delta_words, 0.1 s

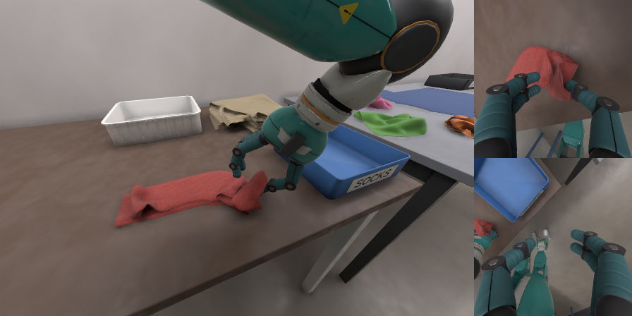R 356 -23 172, -1 100 1, 94 1 -33, 56, tips 0 -37 146, 12 36 147, -12 36 147. L 31 201 224, -44 87 20, 80 49 -35, 40, tips 0 29 146, 12 -28 146, -12 -28 147. Base. Head 8 35. Camera 258, 0 57 82, 100 0 0

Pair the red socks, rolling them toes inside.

R right 0 open 1t500500500i500500500m500500500 L left 2 up 13 away 1 tipnear 3 ccw 1 tipright 7 close 1t500500500i500500500m500500500
